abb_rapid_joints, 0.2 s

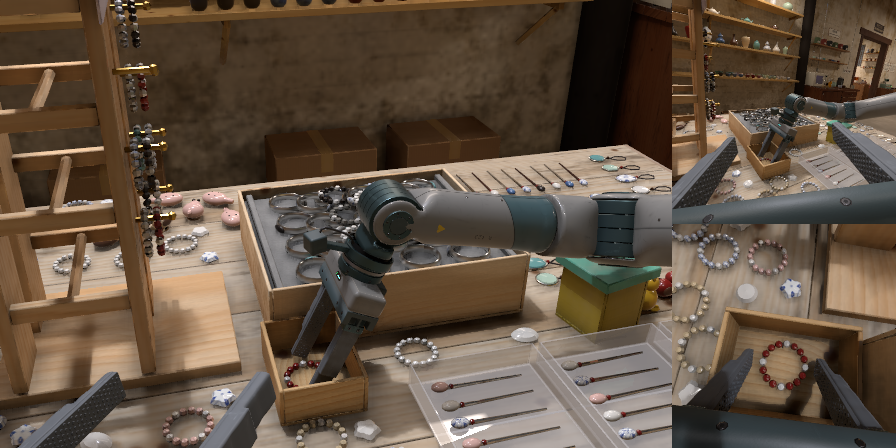R joints 53 40 -54 96 -117 76 -1, 697 -201 27, 31 31 -90, 71 -70 0, 83. L joints 31 42 -13 112 -64 61 -30, 579 153 303, 20 -98 -7, -95 -21 25, 128. Torso joints 605. Camera 264 446 666, 45 -76 -46, -86 -51 0
T_ROB_R: MoveAbsJ [52.9,39.9,-53.9,96.3,-116.8,76.0,-0.7], vmax, fine, tool0;
T_ROB_R: g_MoveTo 82.5;
T_ROB_L: MoveAbsJ [31.2,42.1,-12.8,111.7,-64.2,60.6,-30.2], vmax, fine, tool0;
T_ROB_L: g_MoveTo 128.0;
Set_torso [605.2];

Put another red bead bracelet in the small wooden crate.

T_ROB_R: MoveAbsJ [55.4,40.5,-53.1,98.2,-114.9,79.1,0.7], vmax, fine, tool0;
